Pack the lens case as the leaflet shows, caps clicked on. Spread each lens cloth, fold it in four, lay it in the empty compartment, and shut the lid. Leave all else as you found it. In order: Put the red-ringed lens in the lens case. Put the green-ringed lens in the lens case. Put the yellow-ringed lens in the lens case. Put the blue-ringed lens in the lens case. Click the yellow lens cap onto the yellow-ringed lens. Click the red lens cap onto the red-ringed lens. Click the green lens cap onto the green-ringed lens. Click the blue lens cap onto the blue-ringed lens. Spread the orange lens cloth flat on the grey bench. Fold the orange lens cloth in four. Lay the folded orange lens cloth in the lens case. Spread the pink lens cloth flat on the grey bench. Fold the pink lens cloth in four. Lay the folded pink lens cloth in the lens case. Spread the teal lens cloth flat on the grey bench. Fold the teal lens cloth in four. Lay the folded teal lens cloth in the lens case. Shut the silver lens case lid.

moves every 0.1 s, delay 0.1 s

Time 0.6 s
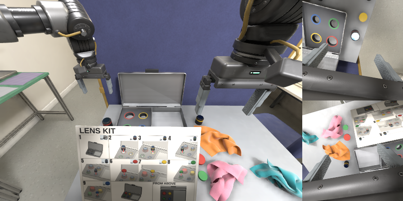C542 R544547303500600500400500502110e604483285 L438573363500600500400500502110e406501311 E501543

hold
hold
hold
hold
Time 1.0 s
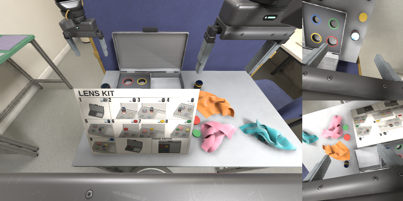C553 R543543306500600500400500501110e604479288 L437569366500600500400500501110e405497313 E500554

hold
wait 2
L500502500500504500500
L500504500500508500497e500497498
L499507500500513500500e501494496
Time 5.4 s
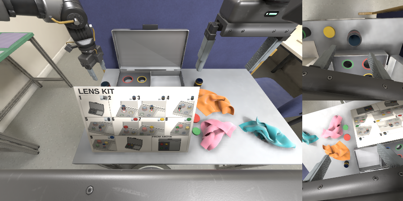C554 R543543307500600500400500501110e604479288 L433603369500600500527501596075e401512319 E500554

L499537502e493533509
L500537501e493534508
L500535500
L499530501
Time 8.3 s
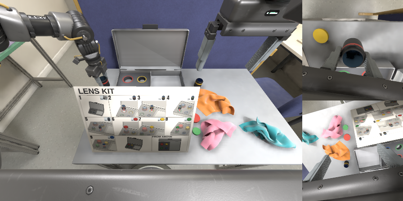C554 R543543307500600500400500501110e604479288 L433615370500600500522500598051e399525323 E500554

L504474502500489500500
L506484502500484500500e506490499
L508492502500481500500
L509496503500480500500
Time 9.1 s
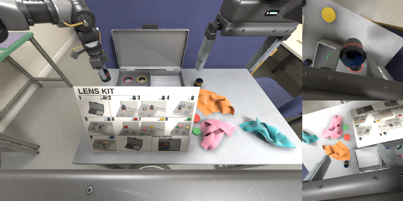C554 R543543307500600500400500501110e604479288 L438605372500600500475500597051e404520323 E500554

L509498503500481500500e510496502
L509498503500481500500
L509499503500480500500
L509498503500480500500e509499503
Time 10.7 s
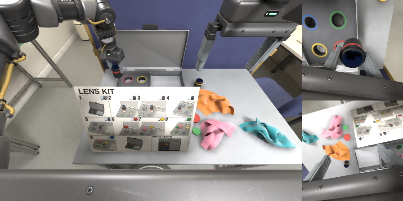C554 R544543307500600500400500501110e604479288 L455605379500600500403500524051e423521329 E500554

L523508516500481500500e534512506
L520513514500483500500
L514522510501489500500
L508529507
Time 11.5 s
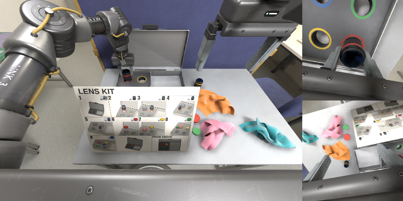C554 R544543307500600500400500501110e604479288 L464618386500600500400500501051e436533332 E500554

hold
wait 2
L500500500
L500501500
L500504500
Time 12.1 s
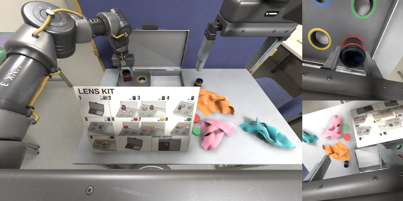C554 R543543307500600500400500501110e604479288 L463619386500600500400500501051e436534332 E500554

L500505500
L500507500
L500507500
L500507500
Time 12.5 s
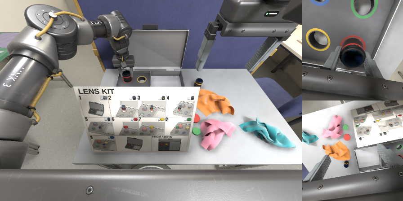C554 R543543307500600500400500501110e604479288 L463621386500600500400500501051e436535332 E500554

L500506500
L500506500
L500507499
L500507500
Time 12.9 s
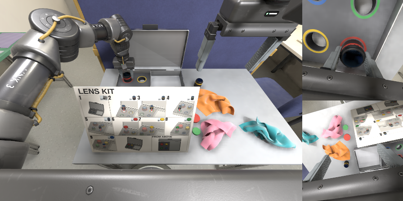C554 R543543307500600500400500501110e604479288 L463624386500600500400500501051e436538333 E500554

L500506500
L500504500
hold
L500500499
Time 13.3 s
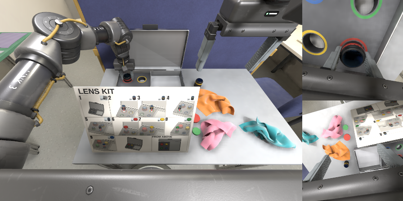C554 R543543307500600500400500501110e604479288 L463626386500600500400500501051e436539333 E500554

hold
hold
L500502500
L500503500
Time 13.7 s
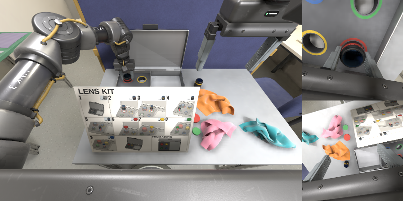C554 R543543307500600500400500501110e604479288 L463627386500600500400500501051e436539333 E500554

hold
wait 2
L500502500500500500514
L500501499500500500509
hold
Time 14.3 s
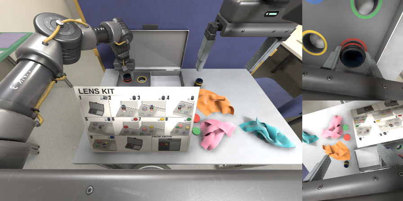C553 R543543307500600500400500501110e604479289 L463627386500600500400500501051e437539333 E500554

hold
hold
L500499500
hold
hold
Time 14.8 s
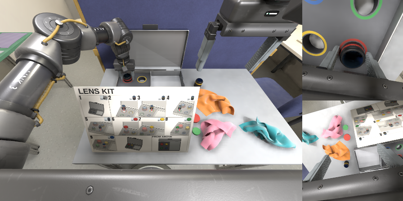C554 R543543307500600500400500501110e604479288 L463627386500600500400500501060e436539333 E500554

R502500502500504500500 L500493500
R505501505500508500500e503498495 L500484500
R509502509500512500500e504496491 L500473500
R511503511500515500500e505495489 L500467499
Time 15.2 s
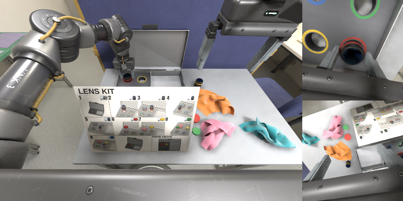C554 R545544308500600500400500510110e605478287 L463622386500600500400500501060e436536332 E500554

R512503512500517500500e505495489 L497466497500501500500
R512503513500519500500e504495490 L492470495500503500500
R512503514500519500500e503495490 L484478492502508499500
R512504514500519500500e502495491 L477485488504514498505e456478491
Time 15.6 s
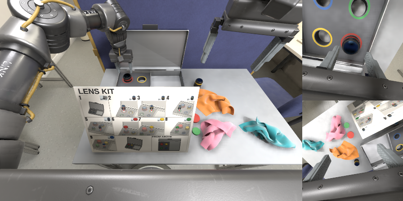C554 R550545314500600500406500534110e606477283 L460610385500600501400500506060e430527331 E500554

R512503514501519500500e501495491 L472490484504518498500
R512503514501520500500e500495491 L469492481504519498500
R513503514501520500500e499495492 L469493480505520498500
R514504514500520500500e498496494 L469494481505519498500
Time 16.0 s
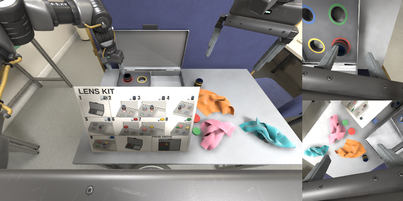C554 R555546319500600500418500557110e606475280 L449607378504600507405502530065e410520326 E500554

R513503515500519500500e499499498 L469494481505519498500
R512504515500519500500e501502503 L469495482504519498500
R511505515500519500500 L470495481504519498500
R510507515500519500500 L470494482504519498500
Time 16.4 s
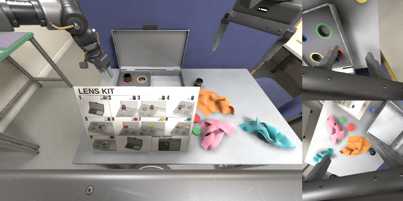C554 R559548324499600500433500574110e606475280 L439605372509599512414501551065e396518320 E500554

R509508516501520500500 L471494480504519498500
R507509516501520499500 L473494480504519497500
R506509516500519499500 L478496477504519497500
R506510516500519500500 L481498475503519497500
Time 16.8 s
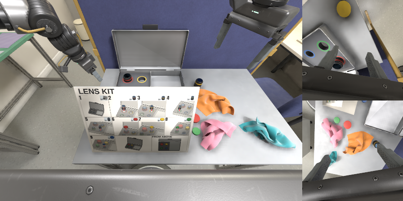C554 R563551330500600500455500589110e607477283 L428603364515598514430500571065e381517310 E500554

R507510516500519500500 L485499474502519496500
R508510516500520500500 L487499473501519496500e473503474
R507510516500520500500 L488499472501519496500e476501474
R506510516501519500500e496503507 L488500471501519496500
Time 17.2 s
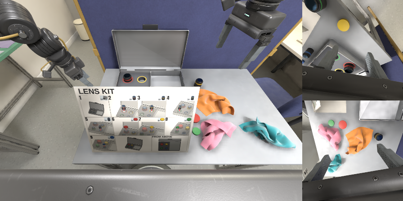C554 R566555337500600500483500599110e606481289 L421602353524596512453501589065e366519298 E500554

R506510516501519500500e494499504 L488500471502519496500
R507509516500520500500 L488500471502519496500e478513476
R507509515500520500500 L492503471502518496500e479518478
R507510516500519500500 L496507470501516497500e484516482
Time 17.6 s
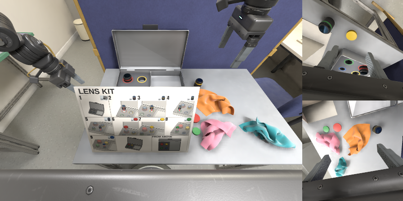C553 R568559344500600500510500600110e605482292 L417602342532594508477500597065e358523288 E500554

R506510516500519500500 L503511469500514499500e488512487
R505509516501519500500 L508513469500511500500e492509491
R504509514501520500500 L511516467500510500500
R503508512500519500500 L511517468500509500500
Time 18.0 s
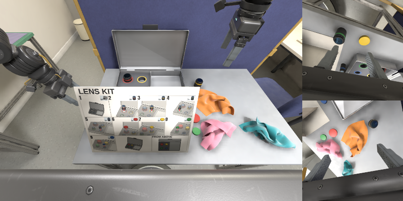C554 R570562349500600500532500595110e604484295 L419607331534594503492499600065e354527284 E500554

R502508511500519500500 L509513475499507500500
R501507511500519500500 L506508484499505500500
R500508510500520500500 L503503492
R500508510500520500500 L501501497
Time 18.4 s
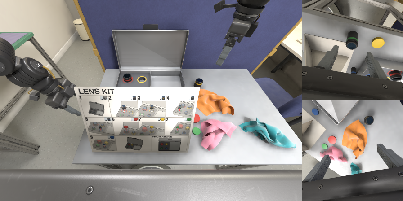C554 R571565353499600500556500583110e604488299 L422611322534594500501500600065e353529283 E500554

R500509509500519500500
R500508509500519500500
R500508510500519500500
R500508510501519499500
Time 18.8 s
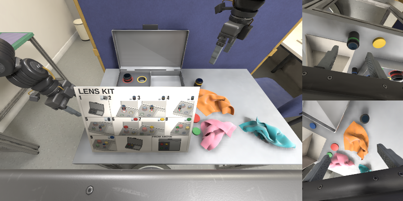C554 R571569357499600500575501566110e603491303 L422611322534594500501500600065e353530283 E500554

R500508510501520499500
R500508509500520500500
R501508510500520500500e494503505
R501508509500519500500e492500504
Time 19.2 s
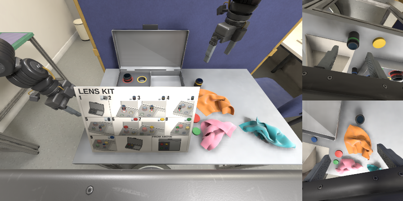C554 R571572361500600500590500543110e601494306 L422611322534594500501500600065e353530283 E500554

R500506509500517500500e493500504
R499505507500515500500e496504505
R499505506500512500500e498505504
R500504504500508500500
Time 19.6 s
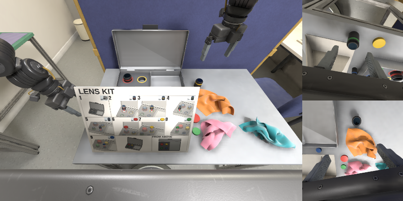C554 R571574364500600500598500522110e599495308 L422611322534594500501500600065e353530283 E500554

R500502502500504500500
hold
hold
R500501501500504500500
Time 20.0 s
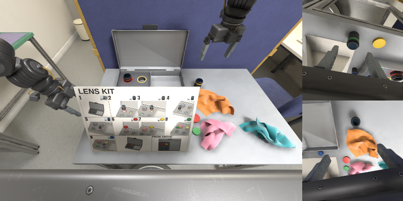C554 R571575365500600500599500517110e598496309 L422611322534594500501500600065e353530283 E500554

R501503502500508500500
R501505502500512500500
R501505502500515500500
R501505502500518500500
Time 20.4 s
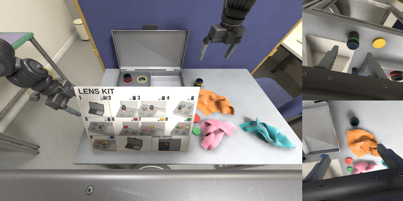C554 R571577366500600500600500502110e598498310 L422611322534594500501500600065e353530283 E500554

R502506503500519500500
R501507503500519500500
R501507504501520500500e500503502
R501507503501520500500e498499500
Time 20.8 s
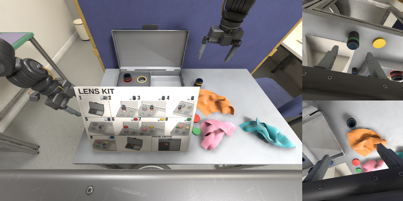C554 R571579367500600500597500476110e599500311 L422611322534594500501500600065e353530283 E500554

R502506503500520500500
R501506503500519500500
R502506503500520500500
R502507504500520500500
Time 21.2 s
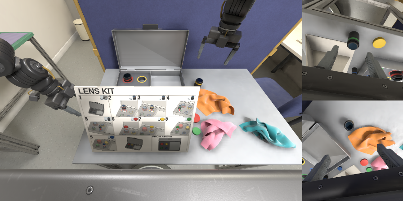C553 R572581368500600500589500454110e598501312 L422611322534594500501500600065e353530283 E500554

R501506504500520500500
R501507503500519500500
R501506503500519500500
R501507503500520500500e500503502
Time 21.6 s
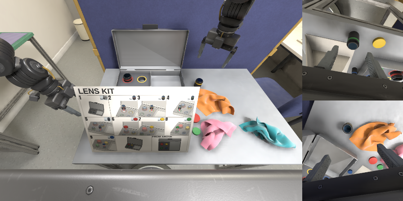C554 R572584369500600500574500432110e599504314 L422611322534594500501500600065e353530283 E500554

R500507503500520500500e497499501
R501507503500520500500e498500501
R501506503500519500500
R501506503500520500500
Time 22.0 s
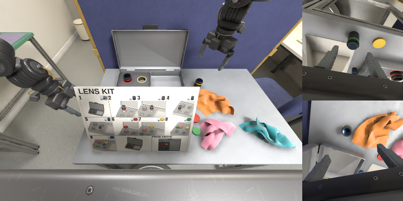C554 R573586371500600500553500415110e598505315 L422611322534594500501500600065e353530283 E500554

R501507503500520500500
R501507503500520500500
R501507503500519500500
R501506503500519500500
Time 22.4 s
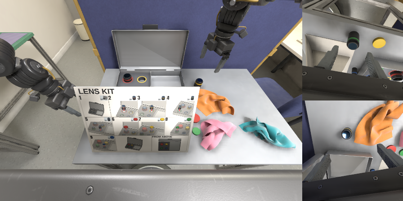C554 R573590372500600500525500403110e598509317 L422611322534594500501500600065e353530283 E500554

R501506503500520500494e500504502
R501506502500520500500e500503501
R501506502500520500490e501504501
R501507502500519500500e501507502
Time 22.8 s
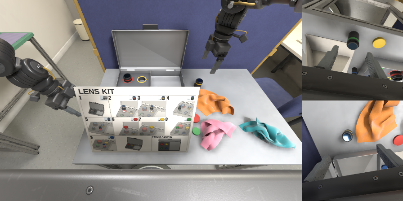C554 R573592373500600500499500400100e598511318 L422611322534594500501500600065e353530283 E500554

R501507503500520500497e500505502
R501507503500520500500e499504502
R501506502500520500496
R501506502500519500500
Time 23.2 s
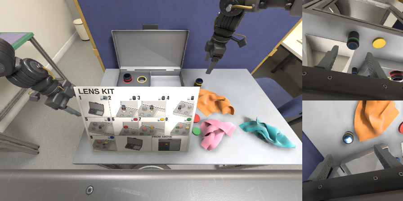C554 R574595374500600500472500404093e598513318 L422611322534594500501500600065e353530283 E500554

R501506502500519500497
R501506502500520500500e500504502
R500507502500520500496
R500507502500519500500
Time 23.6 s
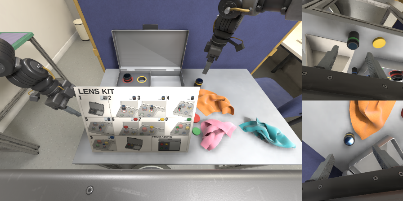C554 R574597375500600500447500415086e598515319 L422611322534594500501500600065e353530283 E500554

R500507502500519500497e499505502
R501506503500520500500e499503501
R501506503500520500496
R501506503500520500500
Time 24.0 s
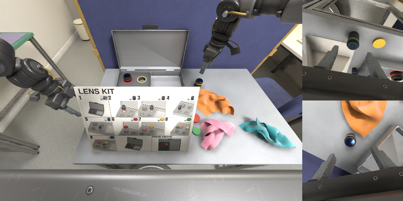C554 R574600376500600500427500432079e598517320 L422611322534594500501500600065e353530283 E500554

R501506502500519500496
R501506502500520500500e500504501
R501506502500520500497
R500506502500520500500 L501503499
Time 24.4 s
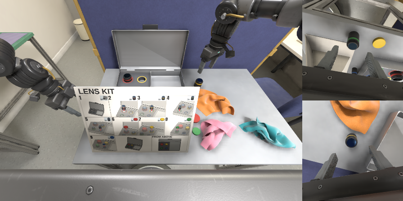C554 R574602377500600500411500454072e598519321 L422611322534594500501500600065e353530283 E500554

R500507502500519500496e499505502 L503506500
R501509502500519500500e500506502 L505511500
R501512502500518500500e501508502 L506515500
R501519502500513500500e502513503 L506517500
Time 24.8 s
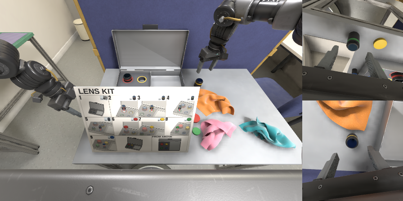C554 R575605378500600500403500475068e597521322 L423614322534594499501500600065e353530284 E500554

R500526501 L506517500
R500532501 L506517500
R500535500 L506517499
R500534500 L507516500
